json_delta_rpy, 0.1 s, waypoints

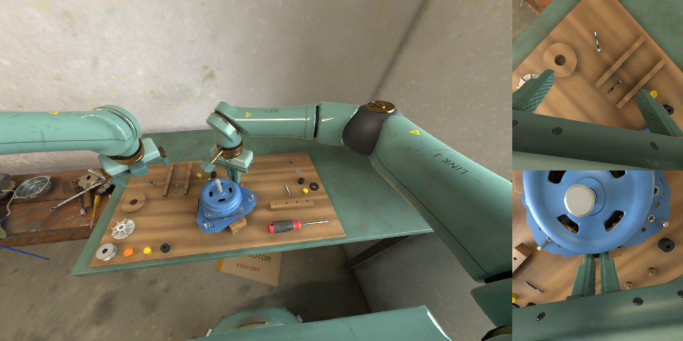R 509 22 91, -1 0 -100, 48 88 0, 8. L 517 277 146, 32 24 -92, 54 -84 -3, 110. Base. Camera 163 -8 524, 65 -7 -75, -11 -99 0

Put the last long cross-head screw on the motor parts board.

{"right": {"position": {"x": -0.2, "y": 0.6, "z": 4.6}, "rotation": {"roll": 0.0, "pitch": 0.0, "yaw": 6.7}, "grip": 0.00}, "left": {"position": {"x": 0.1, "y": 0.1, "z": -1.0}}, "base": {"forward": 0.3, "left": -0.2, "turn_left": 0.0}}
